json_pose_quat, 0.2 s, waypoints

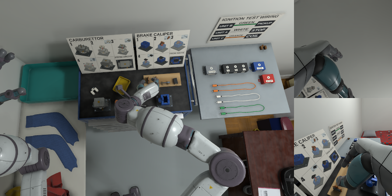R 786 -437 170, 65 -17 -74, -9 -99 14, 17, tips 22 31 153, 23 83 154, 9 54 93. L 756 -32 610, 34 -93 17, -94 -32 14, 119, tips 21 14 152, 30 -130 154, 6 -130 154. Base. Camera 473 -342 1077, 24 -7 -97, -26 -96 0
{"right": {"position": [0.786, -0.437, 0.170], "rotation": [0.084, 0.932, -0.019, 0.351], "gripper": 0.017, "thumb": [0.022, 0.031, 0.153], "index": [0.023, 0.083, 0.154], "middle": [0.009, 0.054, 0.093]}, "left": {"position": [0.756, -0.032, 0.610], "rotation": [0.479, 0.554, -0.332, 0.594], "gripper": 0.119, "thumb": [0.021, 0.014, 0.152], "index": [0.030, -0.130, 0.154], "middle": [0.006, -0.130, 0.154]}, "base": [0.000, 0.000, 0.000]}

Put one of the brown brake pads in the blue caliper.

{"right": {"position": [0.791, -0.438, 0.149], "rotation": [0.055, 0.948, -0.086, 0.303], "gripper": 0.009, "thumb": [0.022, 0.033, 0.153], "index": [0.023, 0.084, 0.154], "middle": [0.009, 0.054, 0.092]}, "left": {"position": [0.757, -0.032, 0.610], "thumb": [0.021, 0.013, 0.152]}}
